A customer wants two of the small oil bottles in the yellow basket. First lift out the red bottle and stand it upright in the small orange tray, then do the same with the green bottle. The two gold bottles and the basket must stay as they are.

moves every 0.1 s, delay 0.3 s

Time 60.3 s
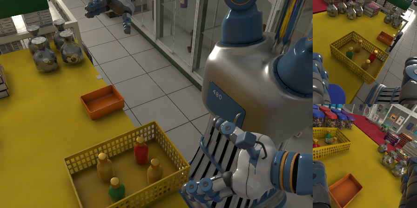C543 R462596463461525411411465530114t500428616i515570617m485570617e522516504 L524595322425542551541469586115t500572616i515429617m485429617e603519336

hold
R501500493501502499500t500505500i500494500m500494500
R501500482501505496500t500511500i500488500m500488500
R503500470502508494500t500511500i500489500m500489500
R504502461503511492500t500510499i500490499m500490499
R506504456504513490500t500510499i500490499m500490499
R508506453504514489500t500511500i500489500m500489500
R510507452504514489500t500511500i500488500m500488500
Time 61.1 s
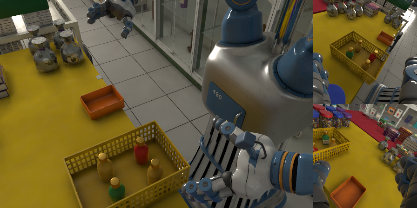C543 R463597451453531417412472539096t500440616i515558618m485558618e525512500 L524595322425542551541469586115t500572616i515429617m485429617e603519336

R512509452505514489500t500512500i500488500m500488500
R512510459504512490500t500511500i500488500m500488500
R511509468503510492500t500505500i500496500m500496500
R509509474503509493500t500507499i500495499m500495499
R508509476502508493500t500502500i500497500m500497500e499496466
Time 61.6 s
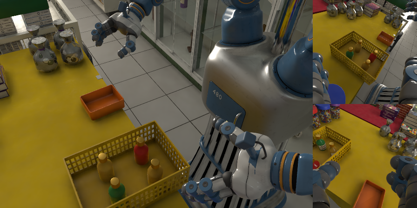C543 R467601427443546432419485557068t500453616i515544618m485544618e526508491 L524595322425542551541469586115t500572616i515429617m485429617e603519336

R507508481502506495500t500503500e506493455
R505505485502505497500t500512497i500490498m500490498e513492452
R505504487501505497500t500503500i500498500m500498500e517494452
R505504488501504497500t500507499i500494499m500494499e519496454
R504503488501504497500t500497501i500502501m500502501e520498456
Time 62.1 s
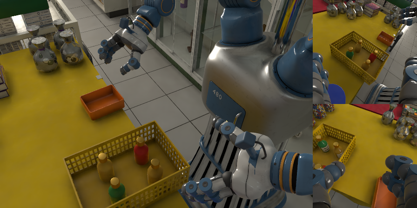C543 R472606414440556443427491568056t500460616i515538617m485538617e526506474 L524595322425542551541469586115t500572616i515429617m485429617e603519336

R504504487501504497500e520501459
R506507485502505497500e525505454
R512514475503509494500e541513433
R517519464504513491500e553523423 L501499500
R519523460505514490500e552528434
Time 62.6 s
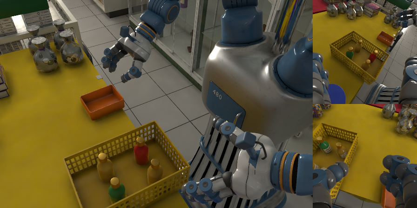C543 R474608407439561449432494573049t500464616i515535617m485535617e535504449 L524595322425542551541469586115t500572616i515429617m485429617e603519336

R519527463504514489500e539529453
R519531467504515489500e524527466
R518533470504514490500e513526474
R517533473502509493500e509527476
R514531479501504496500e509527478
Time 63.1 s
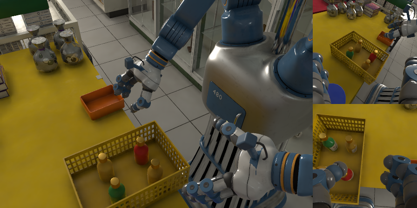C543 R484623386442576471454499589051t500462616i515536618m485536617e560519413 L524595322425542551541469586115t500572616i515429617m485429617e603519336

R509524487e508523482
R505517493e506517488
R503508497e503509494
R501502499500500500500
hold
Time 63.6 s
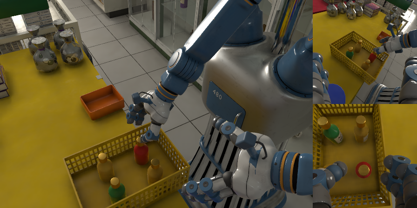C543 R490637377446581478462500592051t500462616i515536618m485536617e564531403 L524595322425542551541469586115t500572616i515429617m485429617e603519336

hold
R500506501t500503500i500496500m500496500
R500513501t500505500i500495500m500495500e504514492
R500517501i500495500m500495500e506520489
R501518501t500505500i500495500m500495500e507522489
R501517501t500505500i500495500m500495500e506520490
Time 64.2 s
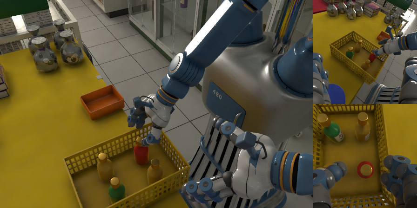C543 R490640376446581477462500592049t500464616i515535618m485535618e566536400 L524595322425542551541469586115t500572616i515429617m485429617e603519336

R500514501t500505500i500495500m500495500e503515493
R500508500t500502499i500497499m500497499e503511495
R500505500t500502500i500498500m500498500e504508497
Rt500503499i500497499m500497499e504505498
Rt500506498i500495498m500495498
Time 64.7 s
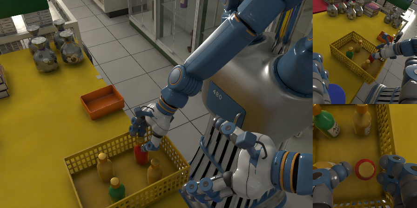C543 R490649377446581478462500592035t500471616i515528618m485528618e568545395 L524595322425542551541469586115t500572616i515429617m485429617e603519336

Rt500501500i500499500m500499500
Rt500499501i500501501m500501501
Rt500500501i500500501m500500501
Rt500503501i500496501m500496501
hold
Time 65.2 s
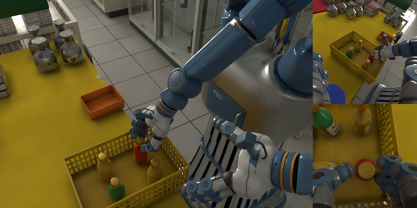C543 R490650376446581477462500592030t500473615i515526617m485526617e569547395 L524595322425542551541469586115t500572616i515429617m485429617e603519336

Rt500504500i500495500m500495500
Rt500505500i500494500m500494500
Rt500505500i500494500m500494500
Rt500505500i500494500m500494500
Rt500501500i500494499m500498499
Rt500503498i500497498m500497498
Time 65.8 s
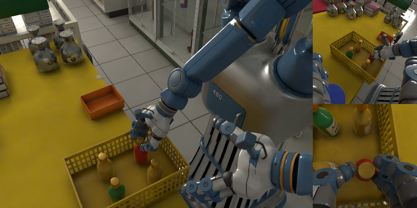C543 R490650376446581477462500592018t500479616i515519618m485520618e569547395 L524595322425542551541469586115t500572616i515429617m485429617e603519336

Rt500507496i500494496m500494496
Rt500510495i500493496m500492496
Rt500508496i499494497m501494497
hold
hold
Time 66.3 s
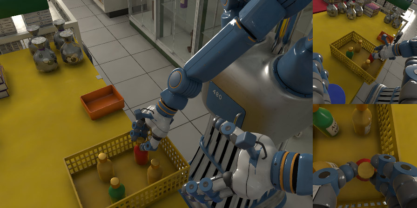C543 R490650376446581477462500592014t500480616i516517617m484517617e569547395 L524595322425542551541469586115t500572616i515429617m485429617e603519336

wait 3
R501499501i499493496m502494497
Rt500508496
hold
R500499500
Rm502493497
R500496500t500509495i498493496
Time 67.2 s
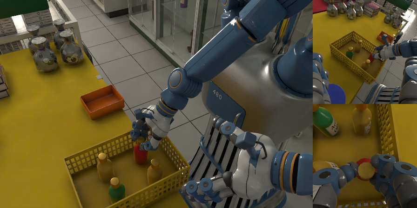C543 R490650377446581477462500592014t500481615i516517617m484517617e569547395 L524595322425542551541469586115t500572616i515429617m485429617e603519336

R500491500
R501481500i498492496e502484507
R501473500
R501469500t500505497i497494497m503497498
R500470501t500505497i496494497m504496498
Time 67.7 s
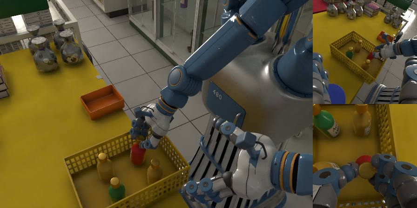C543 R490646376446581477462500592012t500482615i517517617m484516617e570543396 L524595322425542551541469586115t500572616i515429617m485429617e603519336

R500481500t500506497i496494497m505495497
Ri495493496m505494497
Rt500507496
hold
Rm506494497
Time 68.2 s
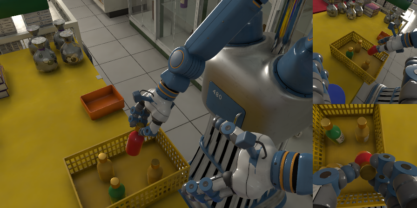C543 R490634376446581477462500592010t500483614i517516617m483515617e568531402 L524595322425542551541469586115t500572616i515429617m485429617e603519336

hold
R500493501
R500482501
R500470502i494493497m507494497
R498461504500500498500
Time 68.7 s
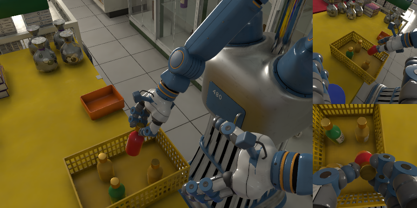C543 R490633377446581478462500592010t500483614i517516616m483515617e568530403 L524595322425542551541469586115t500572616i515429617m485429617e603519336

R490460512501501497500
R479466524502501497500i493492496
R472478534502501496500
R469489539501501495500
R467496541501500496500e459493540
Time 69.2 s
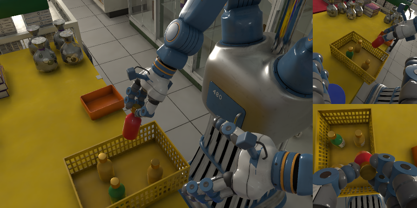C543 R487616380448583479462500593010t500483614i517516617m483515617e559515418 L524595322425542551541469586115t500572616i515429617m485429617e603519336

R467499541501500496500i492493495m508494496e462497539
R468501541501501495500
R467501541501501496500
R467503541501501496500
R468506541501501496500
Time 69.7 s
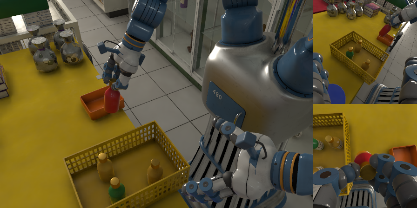C543 R470612402455587481463501593010t500483614i517516617m483515617e536507442 L524595322425542551541469586115t500572616i515429617m485429617e603519336

R469511540502501496500
R470518538502501496500t500507497i492493496m509494497
R475525531501500496500e475521515
R484531522501500496500
R491529512
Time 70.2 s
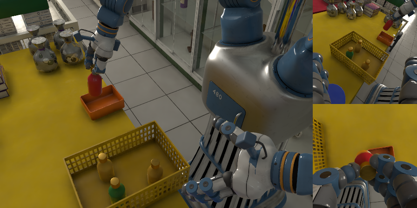C543 R450618427462591485465501594010t500483614i516516616m483515617e515514467 L524595322425542551541469586115t500572616i515429617m485429617e603519336

R496523505500501499500i491493496m510493496
R499514502500501499500
R501506501
hold
hold
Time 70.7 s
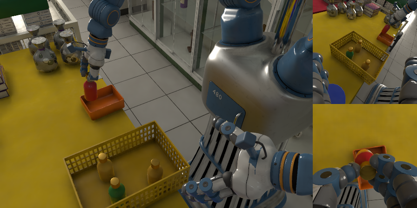C543 R445632433467593486466502594010t500483615i516516616m484515617e507523468 L524595322425542551541469586115t500572616i515429617m485429617e603519336

hold
R500511500501500500500i490493495
R500524500502500500500
R500529499
R500528500501499500500
R501523501
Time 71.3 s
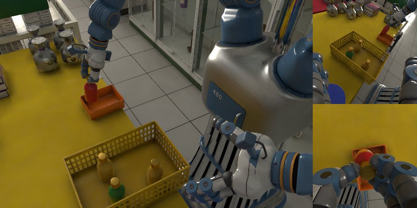C543 R445636433467594487466501594010t500483615i516516616m484515617e504526464 L524595322425542551541469586115t500572616i515429617m485429617e603519336

R501516501
R500509500
R500505500
hold
hold
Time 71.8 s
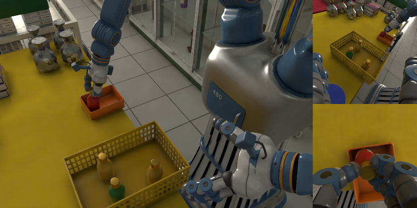C543 R445648433467594488465500594010t500483615i516516616m484515617e501533459 L524595322425542551541469586115t500572616i515429617m485429617e603519336

R501502500
hold
Rt500505497i495495498m506495497
R501502501t500502499i498498499m502498499
R500502502t500499500i500501500m500501500
Rt500499500m500501500
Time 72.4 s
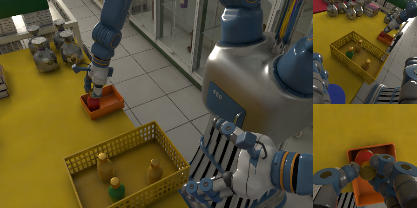C543 R445649433467594488465499594010t500483615i516516616m484515617e501533459 L524595322425542551541469586115t500572616i515429617m485429617e603519336

R501502501t500498500i499502500m501502500
Rt500497500i498503500m501503500
Rt500494500i498507500m501509500
Rt500486500i498515500m501516500
R500498501t500483501i498519501m501518501
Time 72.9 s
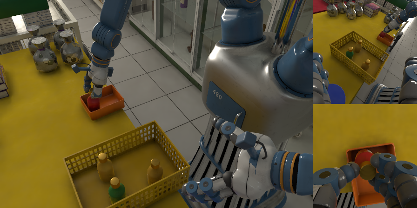C543 R445649433467594488465499594013t500481615i518517616m483516617e500534459 L524595322425542551541469586115t500572616i515429617m485429617e603519336

R500492500i499515501
R501483500i500509501
R501472499500499501500
R502463496499497502500e514477513
R505460486498494502500e517476511
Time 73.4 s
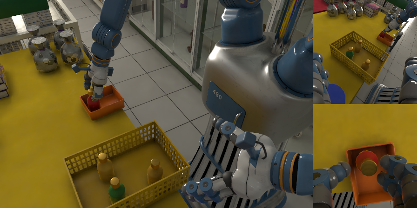C543 R445647433467594488465499594046t500465616i515534617m484533618e501531461 L524595322425542551541469586115t500572616i515429617m485429617e603519336

R509463474498493503500e516480505
R513475463497492503500e513486493
R515486456497491503500
R516494453497491504500
R516499452497492504500
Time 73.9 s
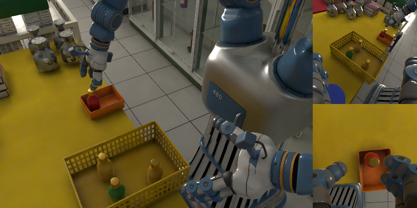C543 R447630427465592484458500591051t500462616i516537617m484536618e508521465 L524595322425542551541469586115t500572616i515429617m485429617e603519336

R516500452497492503500
R516500452497491503500
R517500453497491504500
R517500452496492504500
R517500452496492504500
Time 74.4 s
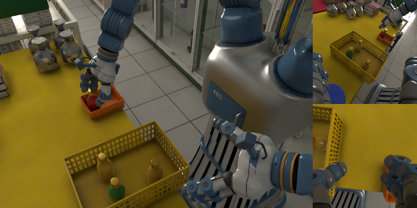C543 R456626398462588471442502582051t500462616i516537617m484536618e514520447 L524595322425542551541469586115t500572616i515429617m485429617e603519336

R516502452497492504500
R516503452497491504500
R516504452497491504500
R516505453497492504500
R516508455496492503500
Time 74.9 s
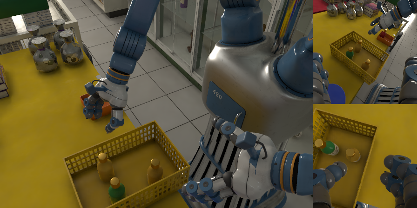C543 R464627374462584461431502572051t500462616i516537617m484536618e520523433 L524595322425542551541469586115t500572616i515429617m485429617e603519336

R514513461496492503500
R511517469497493503500e508522477
R507518480498495502500
R503516491499497502500
R501508498
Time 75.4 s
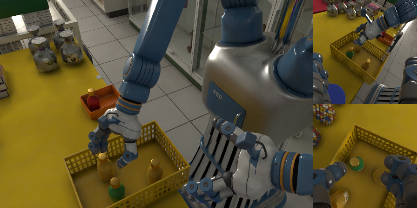C543 R473631349463579450420501560051t500462616i516537617m484536618e526532417 L524595322425542551541469586115t500572616i515429617m485429617e603519336

hold
R500500501
hold
hold
hold
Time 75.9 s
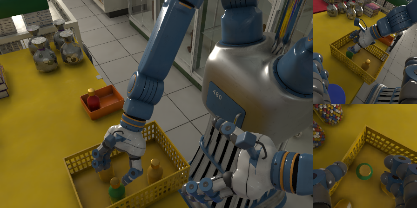C543 R474638343464577447417500556051t500462616i516537617m484536618e528539411 L524595322425542551541469586115t500572616i515429617m485429617e603519336

R500506500t500505500i500495500m500494500
R500513500
R500518499
R500519500t500505500i500495500m500494500
R500517500t500505500i500495500
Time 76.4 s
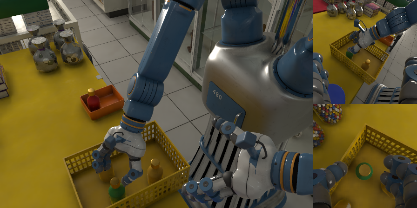C543 R474640344464577447417500556048t500464616i516535617m484534618e528540411 L524595322425542551541469586115t500572616i515429617m485429617e603519336

R500513500t500505500i500495500
R501509500t500502499i500498499m500497499
R501505500t500505498i500496498m500494498
R501502501t500501500i500499500m500498500
R500500501t500504499i500497499m500496499
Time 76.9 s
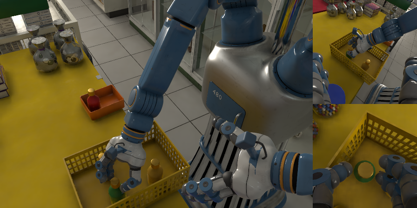C543 R474649343464577447417500556034t500471616i516528617m484527618e530548406 L524595322425542551541469586115t500572616i515429617m485429617e603519336

R500500500t500507498i500494499m500495498
Rt500499501i500500501m500502501
Rt500499501i500500501m500499501
Rt500501502i500498501m500498501
Ri500496500m500496500
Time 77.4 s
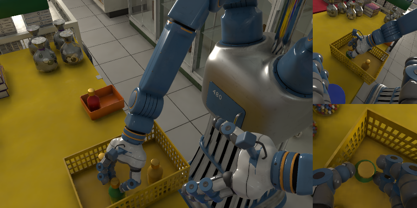C543 R474650343464577447417500556024t500476614i516524616m484522616e530548405 L524595322425542551541469586115t500572616i515429617m485429617e603519336

Rt500504500m500495500
Rt500505500i500495500m500495500
Rt500505500m500495500
Rt500505500i500496500m500495500
Rt500499500i500495500m500499500
